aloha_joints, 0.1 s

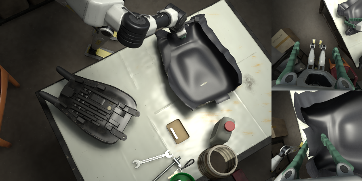R joints -46 145 50 105 -36 1 -62, 586 -193 57, 14 32 -94, 64 -75 -16, 33. L joints 169 16 -100 115 -72 42 -168, 428 80 393, 0 0 -100, 0 -100 0, 124. Torso joints 389. Camera 585 -1036 1541, -9 30 -95, 96 28 0
[2.944, 0.271, -1.746, 2.003, -1.258, 0.735, -2.932, 1.00, -0.807, 2.529, 0.880, 1.830, -0.628, 0.023, -1.073, 0.26, 0.389]

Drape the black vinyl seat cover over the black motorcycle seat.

[2.944, 0.271, -1.746, 2.003, -1.259, 0.735, -2.932, 1.00, -0.806, 2.530, 0.880, 1.830, -0.628, 0.023, -1.073, 0.00, 0.389]
